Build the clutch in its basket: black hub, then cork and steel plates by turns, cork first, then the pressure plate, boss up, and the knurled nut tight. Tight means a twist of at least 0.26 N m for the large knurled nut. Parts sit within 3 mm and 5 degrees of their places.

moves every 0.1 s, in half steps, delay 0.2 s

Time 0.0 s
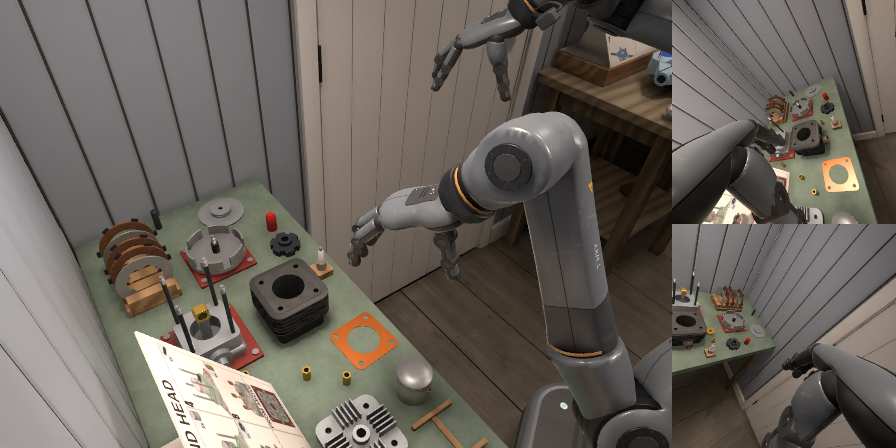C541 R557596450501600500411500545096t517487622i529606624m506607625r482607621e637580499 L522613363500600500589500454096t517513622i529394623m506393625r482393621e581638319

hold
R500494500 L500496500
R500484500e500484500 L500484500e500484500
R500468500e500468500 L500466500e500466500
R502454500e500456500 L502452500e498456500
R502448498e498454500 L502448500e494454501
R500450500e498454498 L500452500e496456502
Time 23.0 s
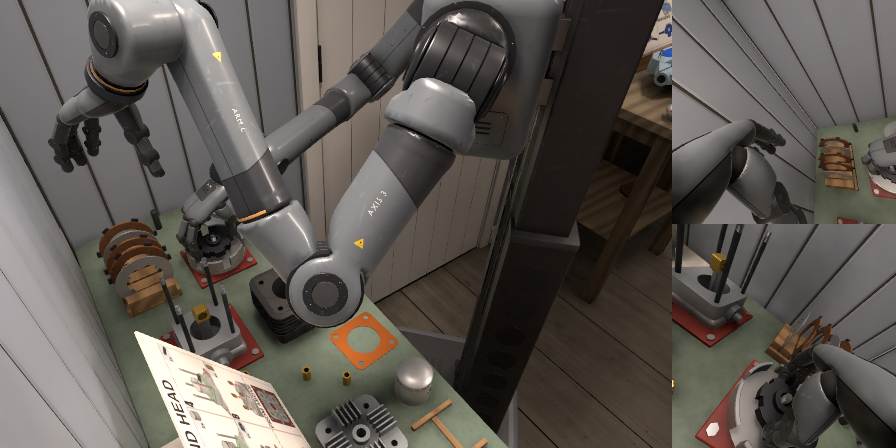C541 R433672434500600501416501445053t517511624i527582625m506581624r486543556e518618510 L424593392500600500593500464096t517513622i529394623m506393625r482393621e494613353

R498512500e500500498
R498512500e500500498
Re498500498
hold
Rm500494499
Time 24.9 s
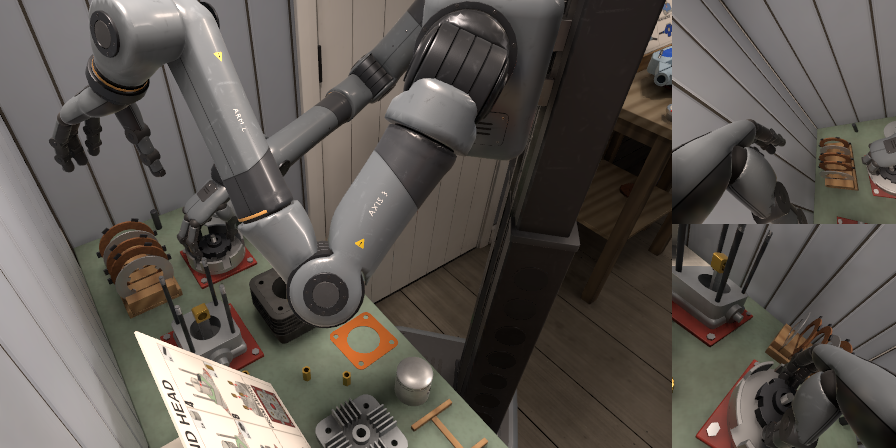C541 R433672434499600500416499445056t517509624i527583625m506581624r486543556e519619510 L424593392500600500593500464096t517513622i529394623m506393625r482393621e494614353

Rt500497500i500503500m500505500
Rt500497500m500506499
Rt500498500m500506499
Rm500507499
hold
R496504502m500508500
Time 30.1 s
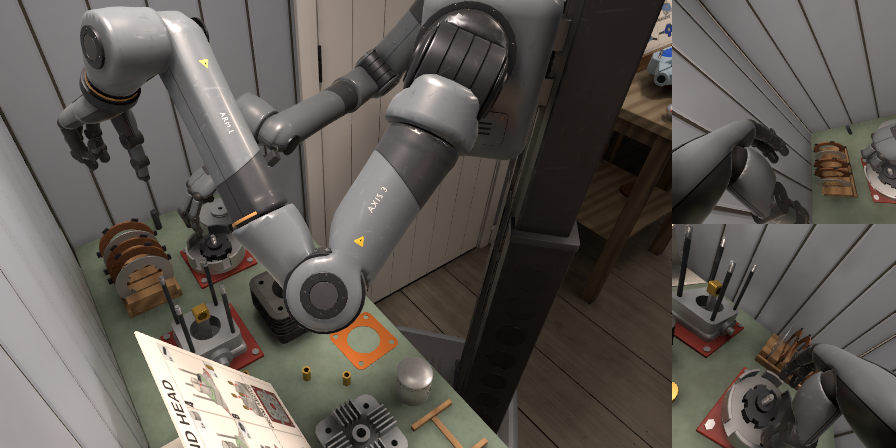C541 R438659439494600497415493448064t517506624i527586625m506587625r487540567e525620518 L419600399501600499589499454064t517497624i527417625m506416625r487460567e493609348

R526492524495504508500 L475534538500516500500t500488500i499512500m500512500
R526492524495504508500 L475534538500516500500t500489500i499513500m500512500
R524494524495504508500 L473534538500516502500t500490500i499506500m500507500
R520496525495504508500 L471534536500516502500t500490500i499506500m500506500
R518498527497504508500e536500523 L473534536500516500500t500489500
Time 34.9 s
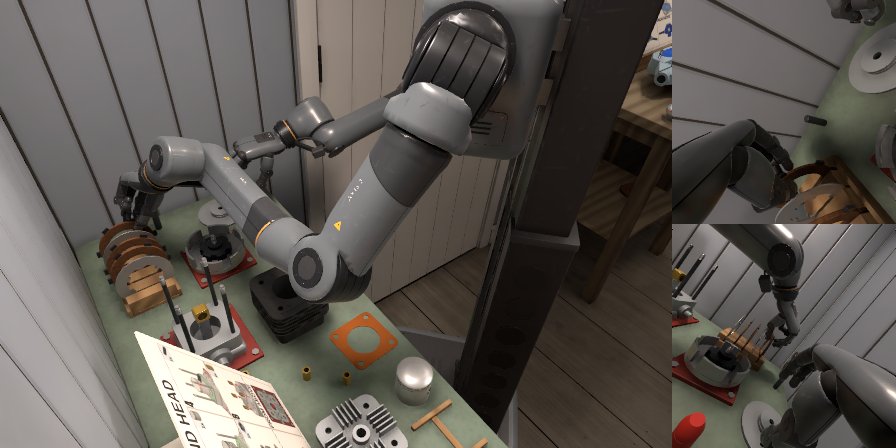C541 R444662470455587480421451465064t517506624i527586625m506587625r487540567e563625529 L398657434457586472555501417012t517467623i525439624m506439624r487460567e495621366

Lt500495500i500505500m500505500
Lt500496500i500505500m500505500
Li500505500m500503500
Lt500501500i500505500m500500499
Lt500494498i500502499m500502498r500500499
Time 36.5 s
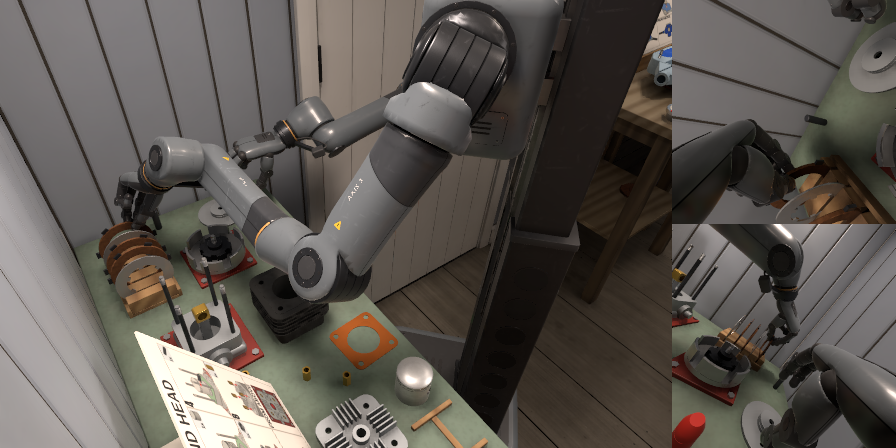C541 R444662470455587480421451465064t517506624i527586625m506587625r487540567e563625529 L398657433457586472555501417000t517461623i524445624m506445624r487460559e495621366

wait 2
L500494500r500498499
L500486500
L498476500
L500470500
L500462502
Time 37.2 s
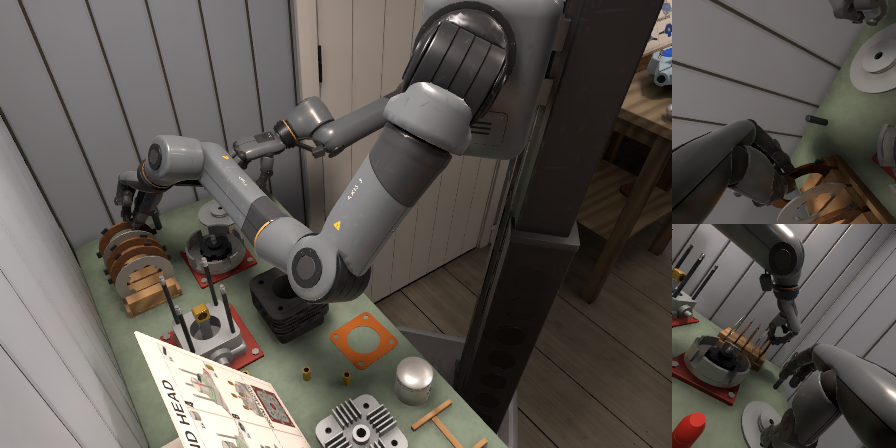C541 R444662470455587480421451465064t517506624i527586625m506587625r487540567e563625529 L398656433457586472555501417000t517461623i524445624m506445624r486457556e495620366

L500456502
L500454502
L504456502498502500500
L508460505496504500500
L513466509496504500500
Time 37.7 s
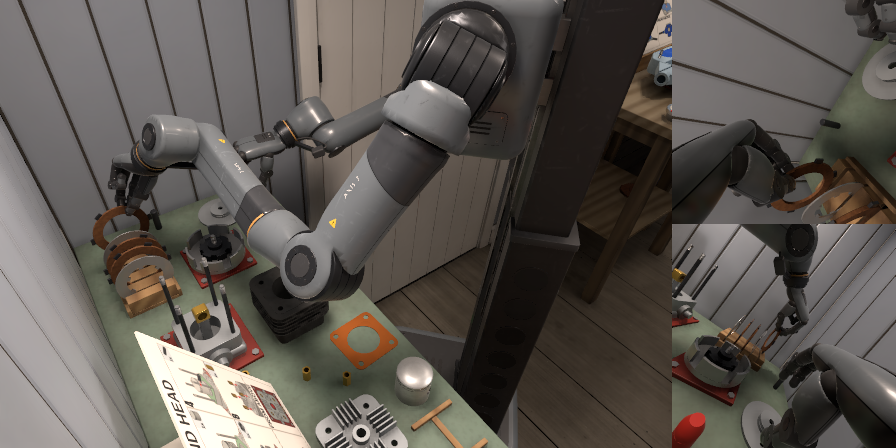C541 R444662470455587480421451465064t517506624i527586625m506587625r487540567e563625529 L398645434457586472555501417000t517461623i524445625m506446624r486457556e492618365

L519472513494506500500
L525478516494508498500
L530482520492510499500
L534486523490512501500
L536488523490514501500
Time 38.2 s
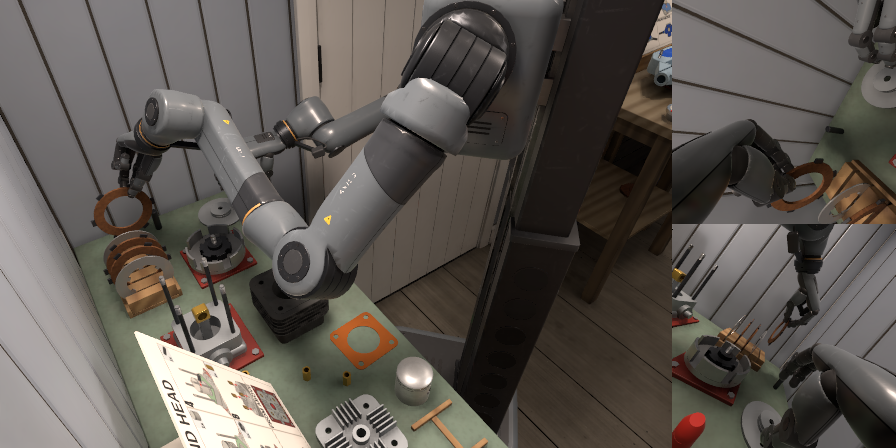C541 R444662470455587480421451465064t517506624i527586625m506587625r487540567e563625529 L403637437455585471550497413000t517461623i524445625m506446624r486457556e490617365

L536488523490514499500
L534488521488514499500
L534492521488514499500
L533496515488516499500
L531500512486518499500
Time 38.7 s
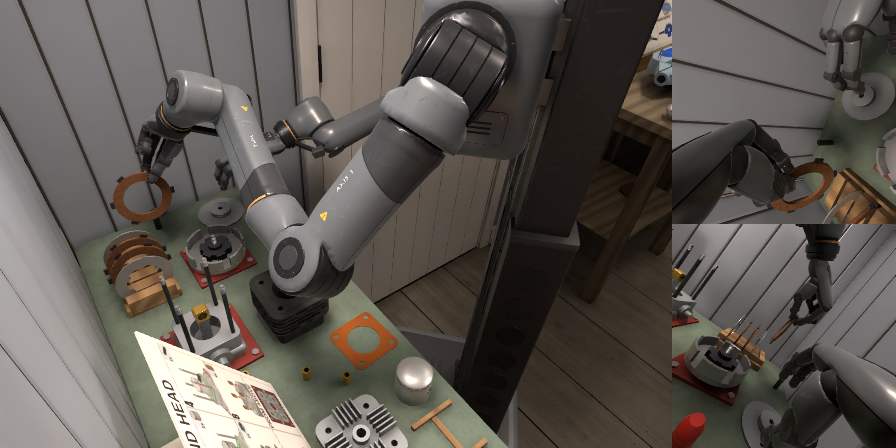C541 R444662470455587480421451465064t517506624i527586625m506587625r487540567e563625529 L411634442451582469540489409000t517461623i524445625m506446624r486457556e489616365

L527504506484522499500
L524508502482524499500
L522512496480524500500
L522514494480526500500
L521516492480526500500
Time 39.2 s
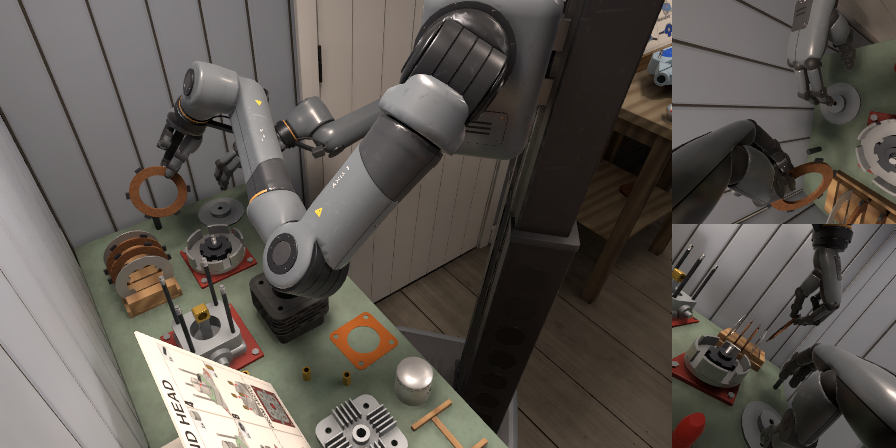C541 R444662470455587480421451465064t517506624i527586625m506587625r487540567e563625529 L419634445445577467522475406000t517461623i524445625m506446624r486457556e488614363

L519516492480526500500
L521516492480526500500
L521516492478528500500
L521516492478528500500
L521516492480526498500
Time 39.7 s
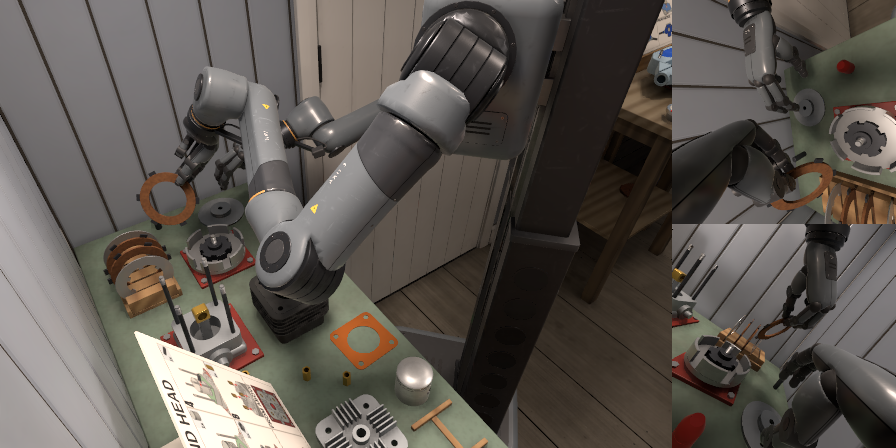C541 R444662470455587480421451465064t517506624i527586625m506587625r487540567e563625529 L425639443436570467497456410000t517461623i524445625m506446624r486457556e486610358

L521516490480526498500
L521516490480526500500
L521516492478526500500
L521516492478526500500
L521514492480526500500
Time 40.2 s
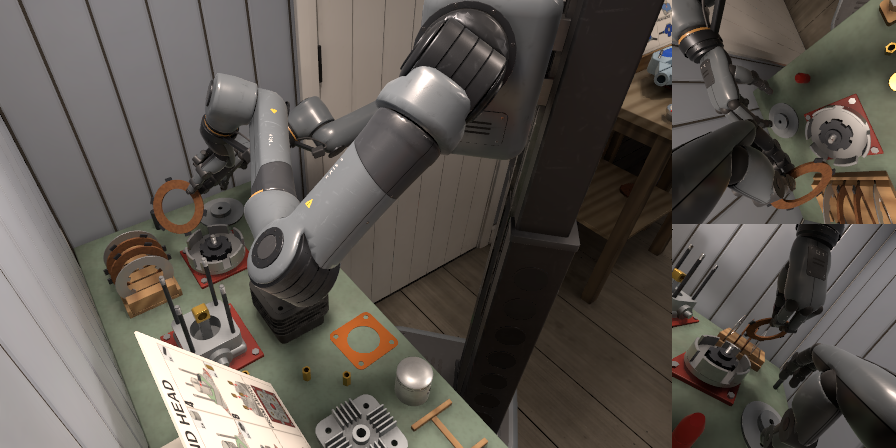C541 R444662470455587480421451465064t517506624i527586625m506587625r487540567e563625529 L429642441429564471477441423000t517461623i524445625m506446624r486457556e484607356

L519516490480526500500
L519516492480526500500
L521516492480526500500
L521516492478528500500
L519516490478528500500
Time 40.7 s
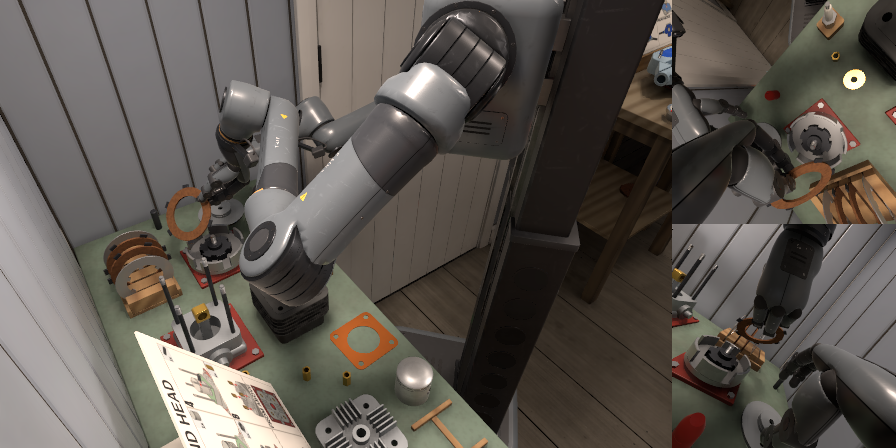C541 R444662470455587480421451465064t517506624i527586625m506587625r487540567e563625529 L435647439422559478459426446000t517461623i524445625m506446624r486457556e482604354

L519514492480526498500
L521516492480526498500
L519516490478526500500
L519514490480526502500
L517512493482522499500
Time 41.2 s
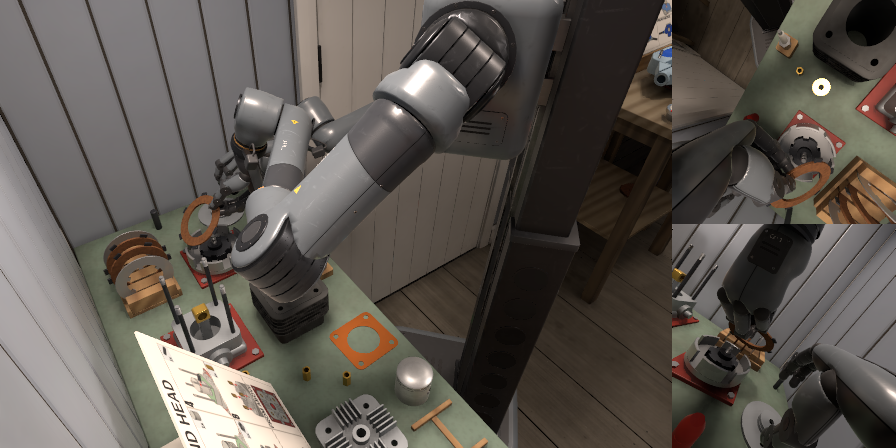C541 R444662470455587480421451465064t517506624i527586625m506587625r487540567e563625529 L440651437419556487449419471000t517461623i524445625m506446624r486457556e481601354

L513510493486518499500
L510508495490514499500
L508504495492510501500
hold
L502500500
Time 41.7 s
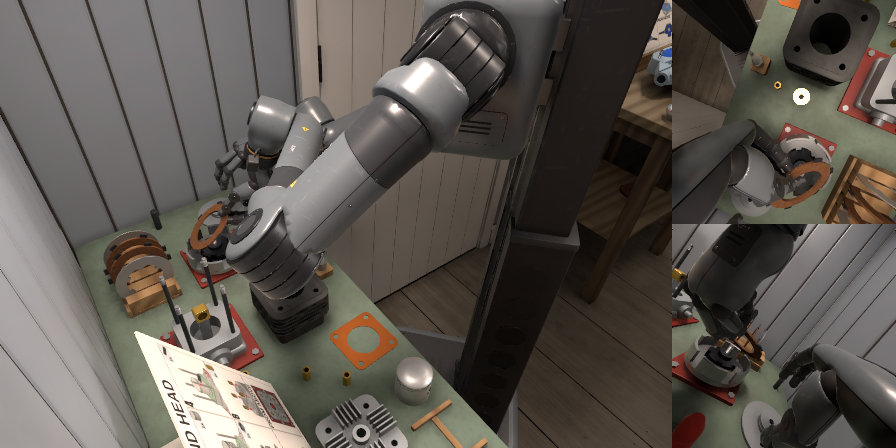C541 R444662470455587480421451465064t517506624i527586625m506587625r487540567e563625529 L444654435417555495445416495000t517461623i524445625m506446624r486457556e479600354

hold
hold
L500502500498502500500
L500502498498502502500
L500502498498502504500
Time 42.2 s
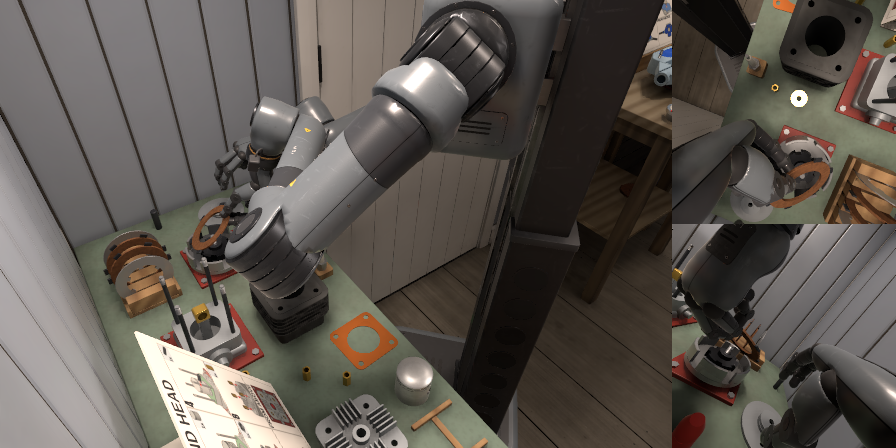C541 R444662470455587480421451465064t517506624i527586625m506587625r487540567e563625529 L444654435416554495446416498000t517461623i524445625m506446624r486457556e479600354

L502504496498504506500
L502506496497504508500
L502506494497504508500
L500508496496504506500
L500508496496504504500
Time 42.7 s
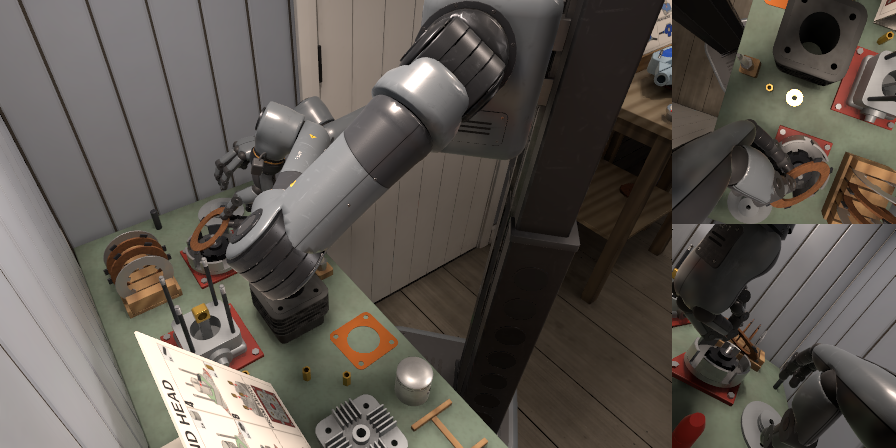C541 R444662470455587480421451465064t517506624i527586625m506587625r487540567e563625529 L444656434413549497451413501000t517461623i524445625m506446624r486457556e480600354

L500510498
L500512500500502502500
L502510500
L502508500
L500506500
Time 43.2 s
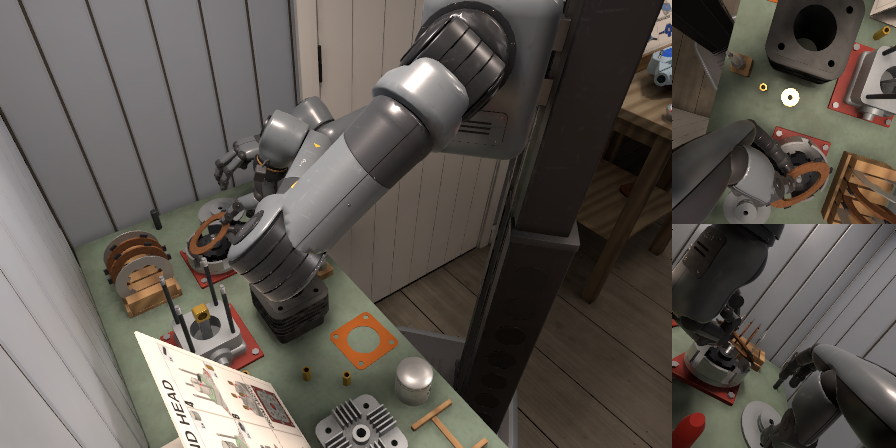C541 R444662470455587480421451465064t517506624i527586625m506587625r487540567e563625529 L444658434412547498453412503000t517461623i524445625m506446624r486457556e480601353

L500504500
L500502500
hold
hold
L500502500
hold
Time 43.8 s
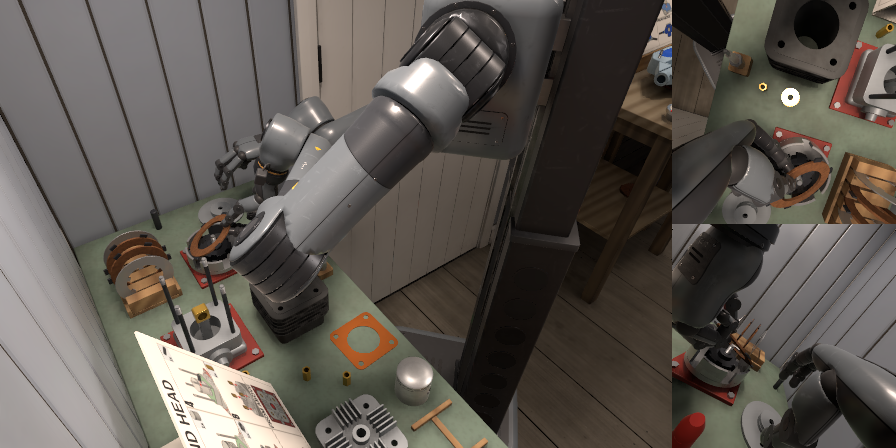C541 R444662470455587480421451465064t517506624i527586625m506587625r487540567e563625529 L444659434412547498453412503000t517461623i524445625m506446624r486457556e481601354

L502504500
L502506500500500502500
L502508500
L502508502500500502500
L500508500
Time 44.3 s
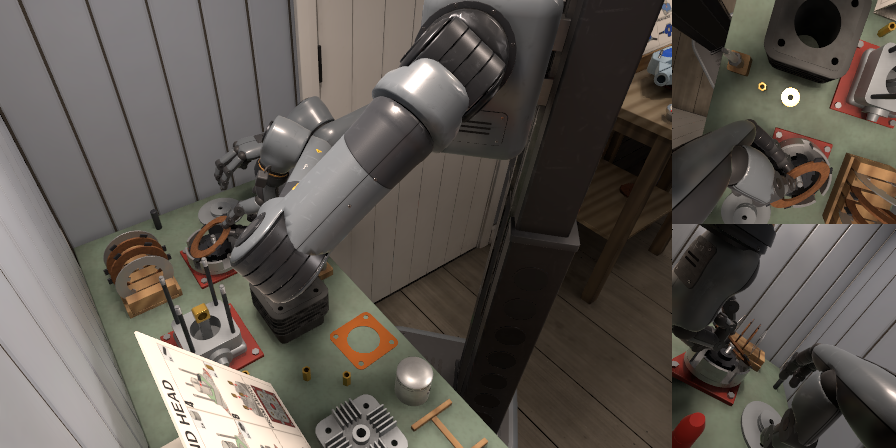C541 R444662470455587480421451465064t517506624i527586625m506587625r487540567e563625529 L444661434412547498453412503000t517461623i524445625m506446624r486457556e481601354

L500508500
L500506500500498502500
hold
hold
L502500500
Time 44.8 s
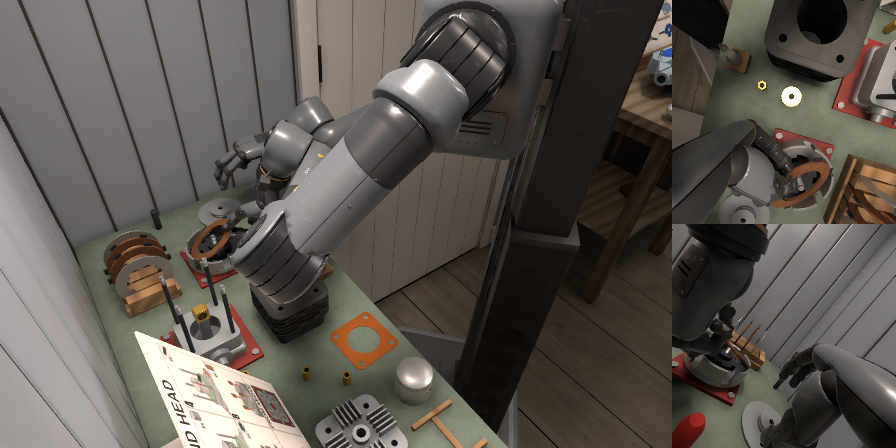C541 R444662470455587480421451465064t517506624i527586625m506587625r487540567e563625529 L444663434411545497455411503000t517461623i524445625m506446624r486457556e481602354

hold
L500500500
Lt499504500i500498500m500498500
Lt499503499i500497500m500497500
hold
Lt499502499
Lt499506500i500501500m500501500
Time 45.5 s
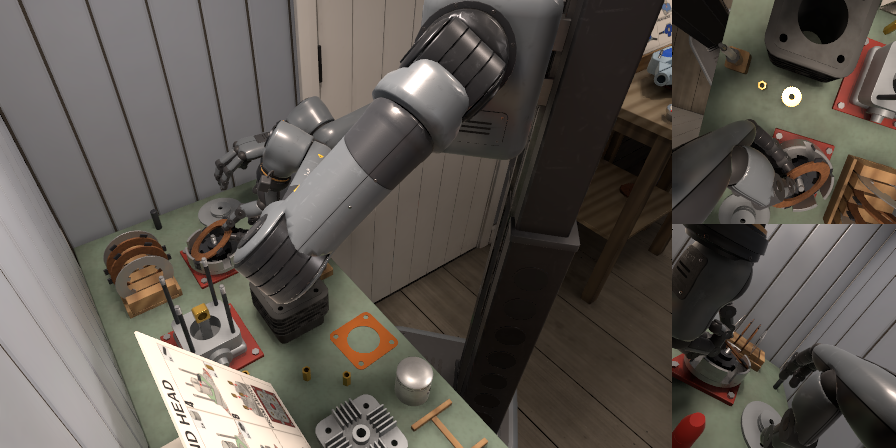C541 R444662470455587480421451465064t517506624i527586625m506587625r487540567e563625529 L444663434411545497455411503004t516464623i524443625m506444624r486457556e481602354

Lt498508501
Lt499508501
Li500501500m500501500
hold
hold
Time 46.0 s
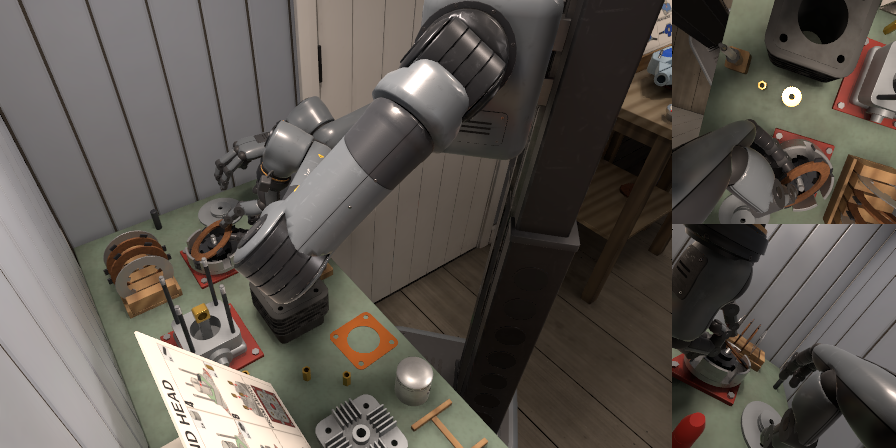C541 R444662470455587480421451465064t517506624i527586625m506587625r487540567e563625529 L444663434411545497455411503013t515473623i524443625m506444624r486457556e481602354

L502500500
L504500500
L508498499
L512498501
L514500501
L516500501
L516500501
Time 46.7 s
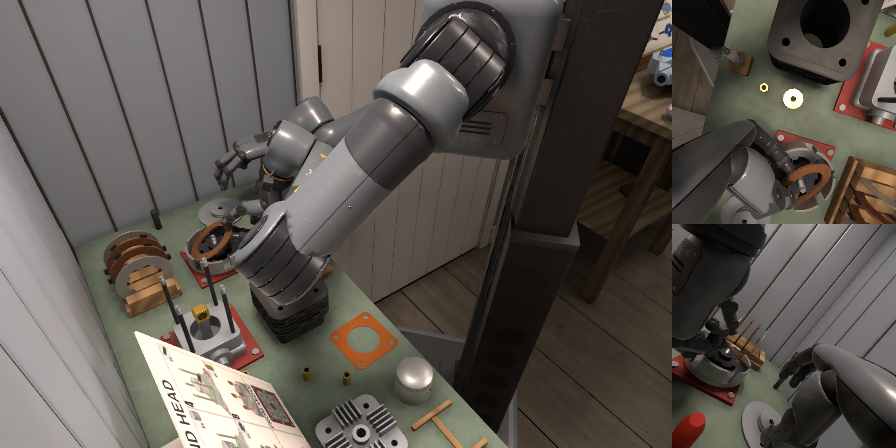C541 R444662470455587480421451465064t517506624i527586625m506587625r487540567e563625529 L446663434411545498455411503013t515473623i524443625m506444624r486457556e482603354

L516500501
L516500501
L516500501
L514500501
L510500501
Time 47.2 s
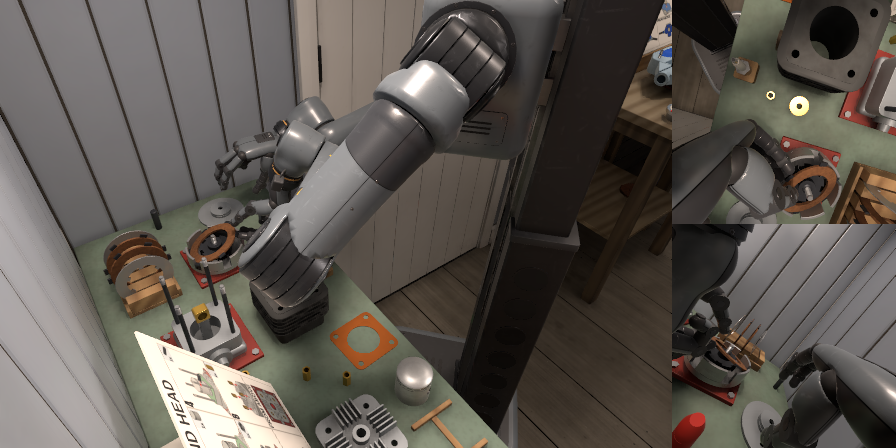C541 R444662470455587480421451465064t517506624i527586625m506587625r487540567e563625529 L450663434411545498455411503013t515473623i524443625m506444624r486457556e483604354

L508500501m500499500
L506500500
L504500500
hold
hold
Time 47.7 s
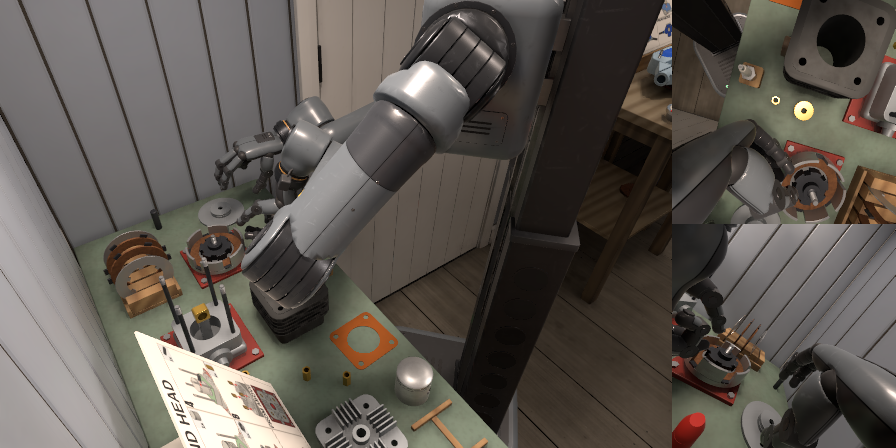C541 R444662470455587480421451465064t517506624i527586625m506587625r487540567e563625529 L453663434411545498455411503014t515473623i524443625m506444624r486457556e483605354

hold
L496496500502496498500t502494500i500495500m500495500r500503511
L492490501506492498500
L488486499510486495500
L482482499512482495500
L478476502513476493500
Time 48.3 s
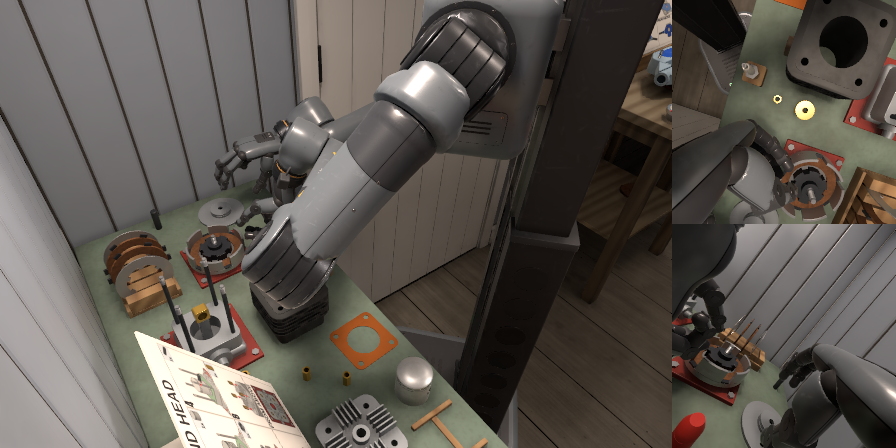C541 R444662470455587480421451465064t517506624i527586625m506587625r487540567e563625529 L452661434412547494453412497013t516468623i525439625m506439624r487460566e483604354

L474470502517472491500
L474468502519470490500
L474470500517470491500
L472472498517470491500
L472474498519470492500
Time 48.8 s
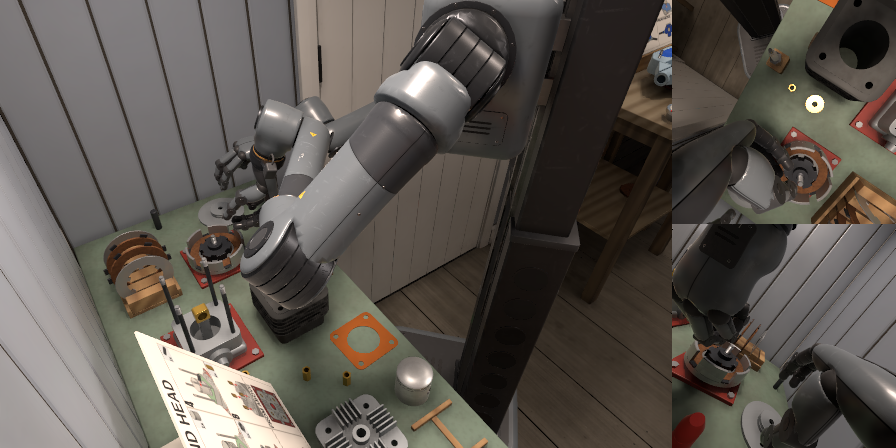C541 R444662470455587480421451465064t517506624i527586625m506587625r487540567e563625529 L446655434419555482450418474013t517467623i525439625m506439624r487460567e483604353

L470478498519470492500
L468482499517470491500
L468486499517472491500
L468490497519472490500e508510501
L467492495519470490500
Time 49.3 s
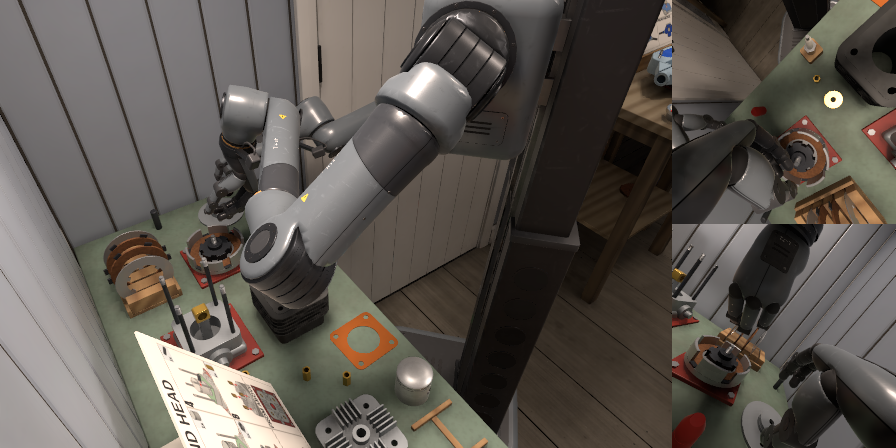C541 R444662470455587480421451465064t517506624i527586625m506587625r487540567e563625529 L437649433432567470455430444013t517467623i525439625m506439624r487460567e483604353

L467492495517470493500
L465492495517470493500
L465494495519470490500
L467494495519470490500
L467492495519472492500
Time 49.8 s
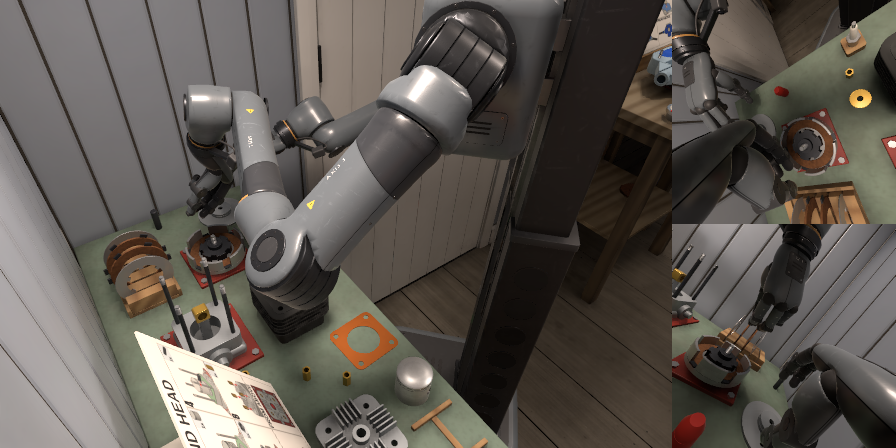C541 R444662470455587480421451465064t517506624i527586625m506587625r487540567e563625529 L429647431448578466469445422013t517467623i525439625m506439624r487460567e485606354

L467492495517472493500
L467494495517470491500
L465494495519470490500
L467494493519470492500
L467492493517470493500
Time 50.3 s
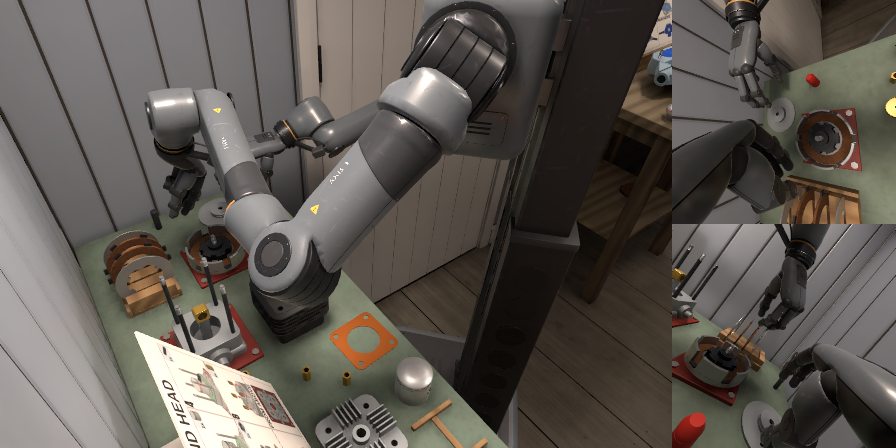C541 R444662470455587480421451465064t517506624i527586625m506587625r487540567e563625529 L421646430465588468489462408013t517467623i525439625m506439624r487460567e485607355

L467492493517472491500
L467494495519472492500
L467494495519470492500
L467494493517470491500
L467494493517470491500
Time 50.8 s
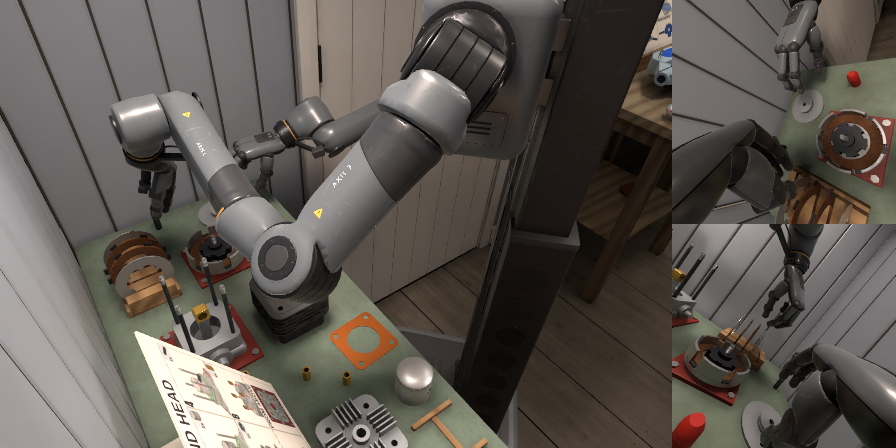C541 R444662470455587480421451465064t517506624i527586625m506587625r487540567e563625529 L413645429479595475510477403013t517467623i525439625m506439624r487460567e485609357

L467494493519470492500
L467496493519470492500
L465504489517472493500
L463514487517472493500
L463522487515476493500
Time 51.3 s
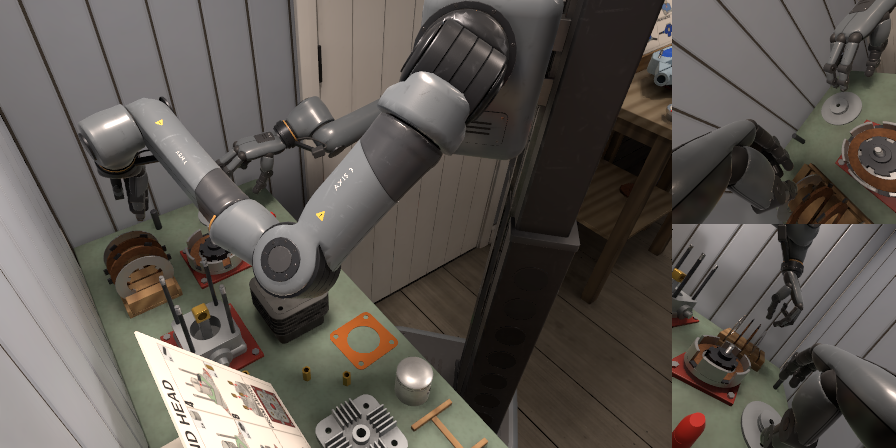C541 R444662470455587480421451465064t517506624i527586625m506587625r487540567e563625529 L404644427494599490538493408013t517467623i525439625m506439624r487460567e485610360

L467526487512480495500
L475520490510484497500
L483514493506488498500
L492508497
hold
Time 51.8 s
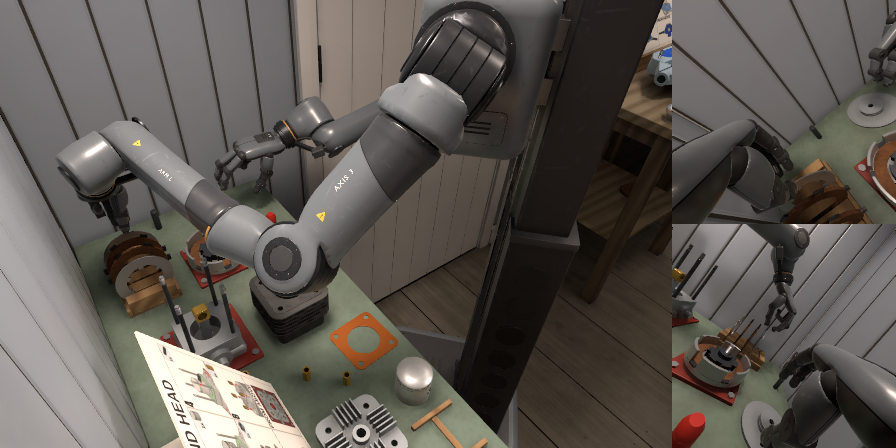C541 R444662470455587480421451465064t517506624i527586625m506587625r487540567e563625529 L396650424500600500554500416013t517467623i525439625m506439624r487460567e485612363

hold
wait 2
L500502500
L500504500502500500500
L500508500
L500510500500500500500
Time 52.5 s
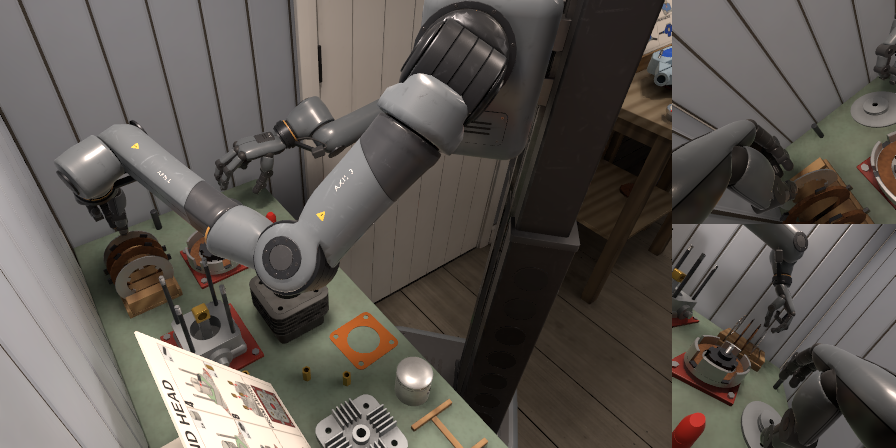C541 R444662470455587480421451465064t517506624i527586625m506587625r487540567e563625529 L396651424500600500554500416013t517467623i525439625m506439624r487460567e485612363

L500512502
L498512502
L498514500
L500514498
L500512500
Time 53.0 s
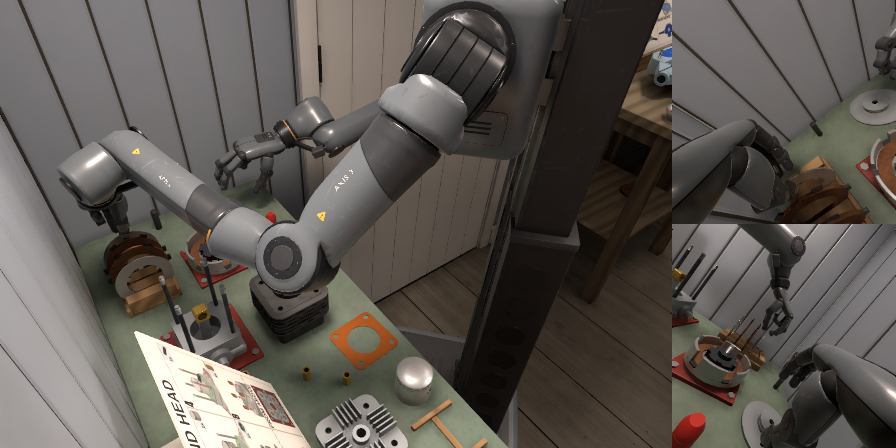C541 R444662470455587480421451465064t517506624i527586625m506587625r487540567e563625529 L396654424500600500554500416013t517467623i525439625m506439624r487460567e485612363

L500508500
L500506502
hold
L502502500
hold
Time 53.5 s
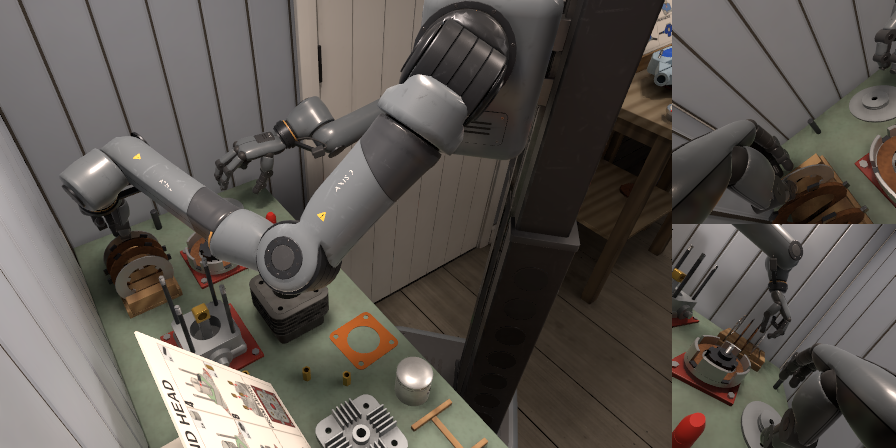C541 R444662470455587480421451465064t517506624i527586625m506587625r487540567e563625529 L396656425500600500554500416013t517467623i525439625m506439624r487460567e486613364

hold
hold
Lt500496500i499505500m500504500
hold
Lt500496500i499506499m500504500
Lt500496500i499506499m500504500
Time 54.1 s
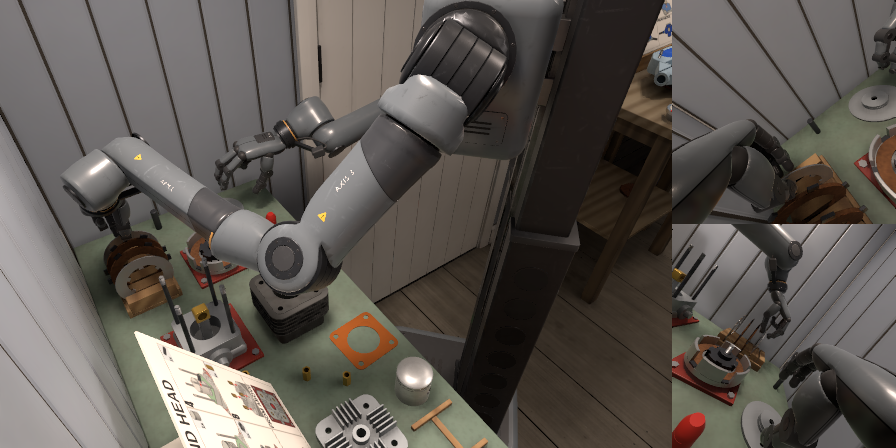C541 R444662470455587480421451465064t517506624i527586625m506587625r487540567e563625529 L396656424500600500554500416009t517466623i525441625m506440624r487460567e486613364

Lt500496500i500505500m500504500
Lt500496500m500504500
Lt500499500i500501500m500499500
Lt501490496i500505497m500504498r500500499
Lt503480491i499510495m500508495r500500497
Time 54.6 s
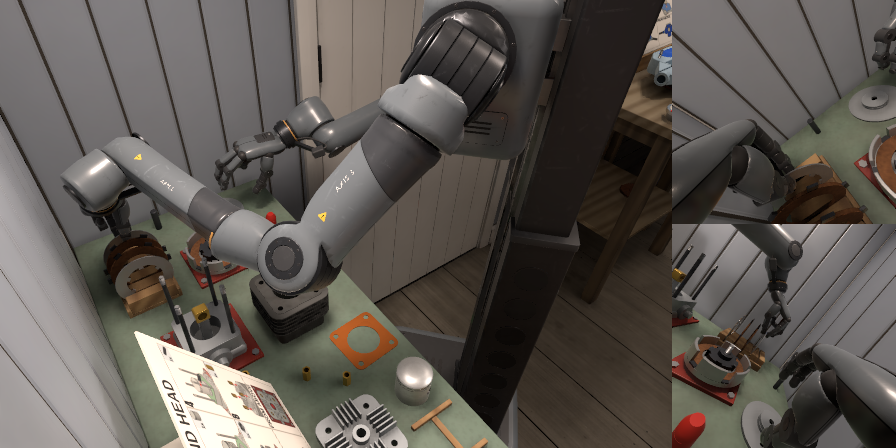C541 R444662470455587480421451465064t517506624i527586625m506587625r487540567e563625529 L396656424500600500554500416000t517462624i524446625m506446625r487460567e486613364

Lt504473487i499514493m500512493
Lt504475488m500511494r500500497
Li499514494r500500497
Lt504476489r500500497
L500498502r500500497
hold
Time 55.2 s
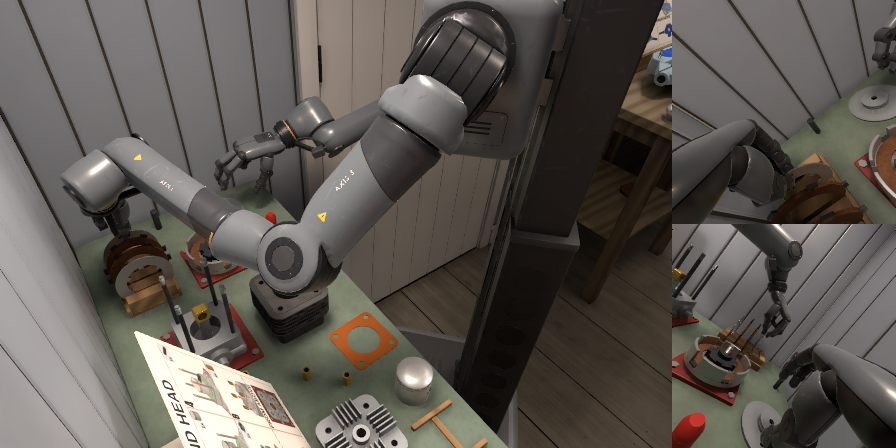C541 R444662470455587480421451465064t517506624i527586625m506587625r487540567e563625529 L396657424500600500554500416000t517459622i524447624m506446623r487460563e486613364

Lr500500497
hold
hold
L500492500r500499499
L500484500
